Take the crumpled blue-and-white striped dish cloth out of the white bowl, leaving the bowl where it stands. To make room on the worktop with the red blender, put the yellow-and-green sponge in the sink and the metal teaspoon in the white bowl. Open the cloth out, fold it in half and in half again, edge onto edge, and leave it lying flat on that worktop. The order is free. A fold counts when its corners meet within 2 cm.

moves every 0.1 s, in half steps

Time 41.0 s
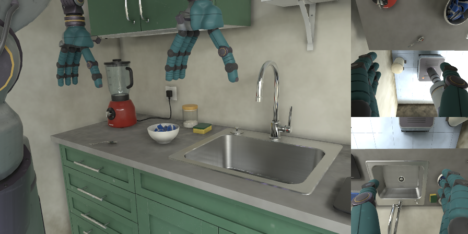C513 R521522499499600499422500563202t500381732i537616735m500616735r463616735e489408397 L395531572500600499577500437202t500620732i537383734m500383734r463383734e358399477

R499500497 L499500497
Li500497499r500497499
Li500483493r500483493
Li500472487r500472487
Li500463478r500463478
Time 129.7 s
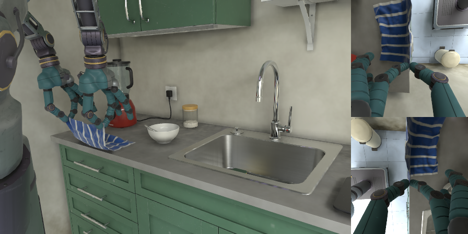C513 R420571536495598517562490578000t500486732i537625732m500512736r463624732e436416434 L370572577518598498435511424000t500514732i537376732m500487736r463358725e325418495

R491516483 L491514483
L499504495501498503500
L501498498
L500498496499500502500
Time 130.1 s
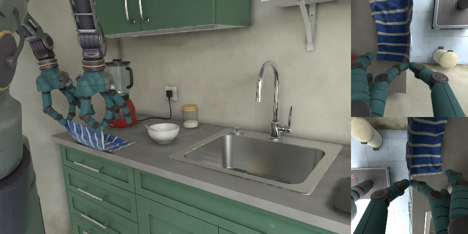C513 R419573534495599516563491577000t500486732i537625732m500512736r463624732e435417435 L369573575517599499437509423000t500514732i537376732m500487736r463358725e325418495

hold
hold
hold
hold
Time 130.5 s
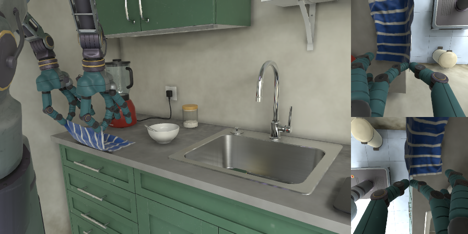C513 R419573534494599515563491577000t500486732i537625732m500512736r463624732e436417435 L368573575516599498437508423000t500514732i537376732m500487736r463358725e325418495

hold
hold
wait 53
R491502488 L493502489
R481502477499502502500 L483502478
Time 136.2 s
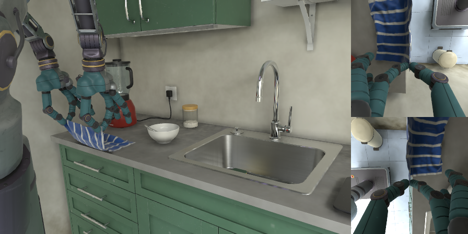C513 R419574534494599515563492578000t500486732i537625732m500512736r463624732e435417435 L368574575516599498437508423000t500514732i537376732m500487736r463358725e325418495

R475502471 L477502472499500502500
R476504470499500502500 L477502472497500501500
R478506471497500501500 L478502471497500501500
R478504471496500502500 L478504471
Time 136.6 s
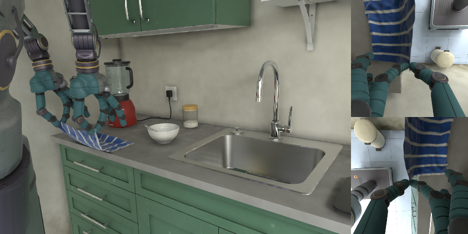C513 R414574528494599514563493577000t500486732i537625732m500512736r463624732e433414433 L363574569516599497437507423000t500514732i537376732m500487736r463358725e323415492

R479502473 L479502473498500503500
R484502476 L483502478496500502500
R489502487 L491500488
R497500494497500501500
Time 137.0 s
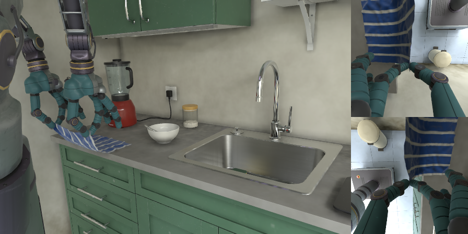C513 R410574524493599514563494577000t500486732i537625732m500512736r463624732e432413431 L359575565515599496437506423000t500514732i537376732m500487736r463358725e322414490

hold
hold
L499500497
R499500497
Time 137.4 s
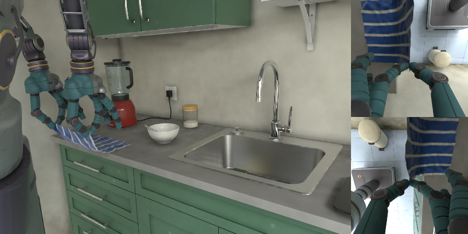C513 R410575524493599513563495577000t500486732i537625732m500512736r463624732e432413432 L359575565515599495437505423000t500514732i537376732m500487736r463358725e322414490

L498500496
R497500498 L498500496
hold
R499500497 L499498497
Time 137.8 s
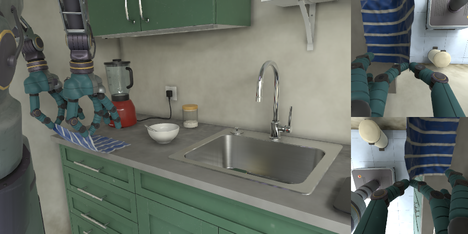C513 R409574524493599513563495577000t500486732i537625732m500512736r463624732e432413432 L359575565515599495437505423000t500514732i537376732m500487736r463358725e322414490

hold
hold
hold
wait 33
R512496512503498499500 L511496513501506498500
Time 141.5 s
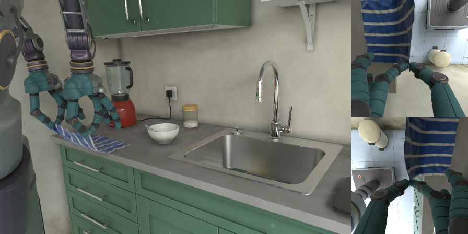C513 R409575524493599513563495577000t500486732i537625732m500512736r463624732e432413432 L359575565515599495437505423000t500514732i537376732m500487736r463358725e322414490

R525490529505494499500 L524490530502512497500
R535486544505492499500 L535486546503516495500
R539488551505490499500 L543488553504520493500
R541494552508490498500 L544494556506520494500
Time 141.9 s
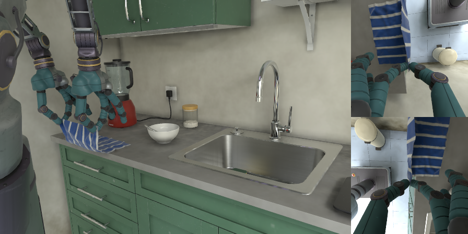C513 R416572533493598516559491581000t500486732i537625732m500512736r463624732e436416434 L366572574518598495428509431000t500514732i537376732m500487736r463358725e323419495

R539504551509490496500 L542502555506520494500
R539516548509490496500 L539514551504520493500
R535526546508490498500 L534528548505518491500e499556541
R532538540508490498500 L533538543507516492500e498556538
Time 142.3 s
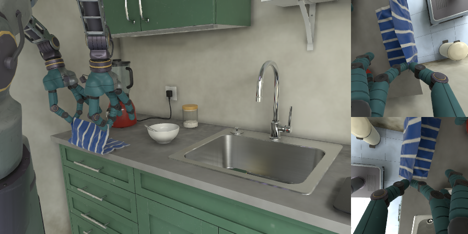C513 R424575545493598520551486585000t500486732i537625732m500512736r463624732e441422439 L374575586521597493419514443000t500514732i537376732m500487736r463358725e325429504

R528542535508492498500 L529542538506516494500
R524542530508494498500 L526542534506516494500
R525544529508494498500 L523544532506514494500
R520540526508494498500 L521540527506510494500
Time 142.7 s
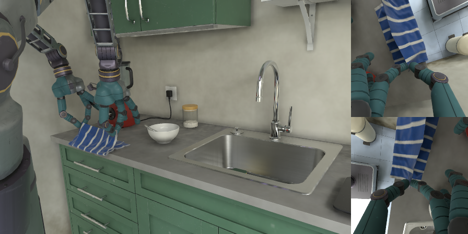C513 R430584553493597523546482587000t500486732i537625732m500512736r463624732e445431445 L380584595524597492413518454000t500514732i537376732m500487736r463358725e326442512

R517530519506496497500 L517530519506508497500
R509514508505498499500 L508516510505504499500
hold
R500500496
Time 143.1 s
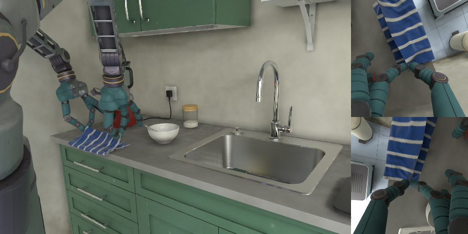C513 R432588556493596526544479588000t500486732i537625732m500512736r463624732e447434446 L383588598525596493411520458000t500514732i537376732m500487736r463358725e327447515

hold
hold
hold
L502498497
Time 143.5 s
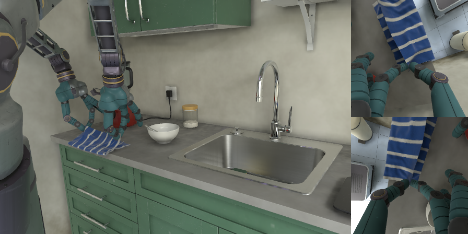C513 R432588556493596526544479587000t500486732i537625732m500512736r463624732e446434446 L383588598526596493412521458000t500514732i537376732m500487736r463358725e327446514

hold
hold
L501500498
hold
hold
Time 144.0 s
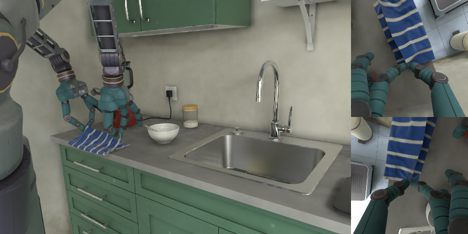C513 R432588556493596526544479587000t500486732i537625732m500512736r463624732e446434446 L383588598526596494412521458000t500514732i537376732m500487736r463358725e327446514

hold
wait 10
R505508503500498500500 L506508506500502500500
R509518508 L512518514
R513524513500498500500 L517524519500502500500
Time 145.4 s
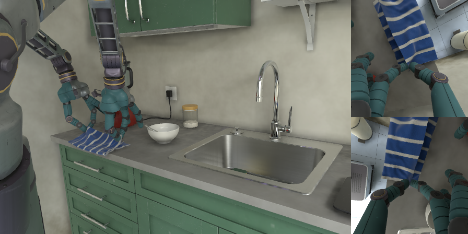C513 R433591557493596526543479588000t500486732i537625732m500512736r463624732e447436448 L385591601526596493411521459000t500514732i537376732m500487736r463358725e328449516

R515522514500498500500 L517524519500502500500
R514520511500496500500 L517520519501502498500
R513520510 L518520517
R510518511503498499500 L516520516502502501500
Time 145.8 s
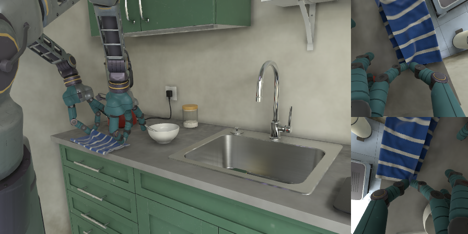C513 R436595561493596525541480589000t500486732i537625732m500512736r463624732e450442450 L388595605526596492411521460000t500514732i537376732m500487736r463358725e332457520

R509516508503498499500 L514518515502502501500
R507510504
L502502501
R499498497500500500500 L499498497503500499500
